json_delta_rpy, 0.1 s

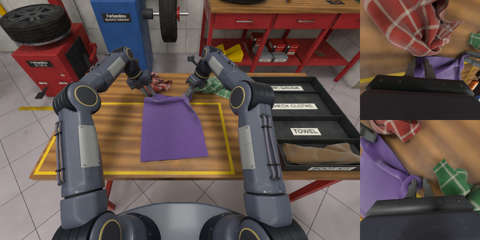R 677 -47 26, 0 37 -93, 71 -65 -26, 16. L 674 152 26, 0 -38 -93, 0 -93 37, 22. Base. Head 0 52. Camera 50 1 617, 61 0 -79, 0 -100 0

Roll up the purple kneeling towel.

{"right": {"position": {"x": 1.0, "y": -5.2, "z": 0.0}, "grip": 0.28}, "left": {"position": {"x": 1.1, "y": 5.4, "z": -0.3}, "grip": 0.27}}
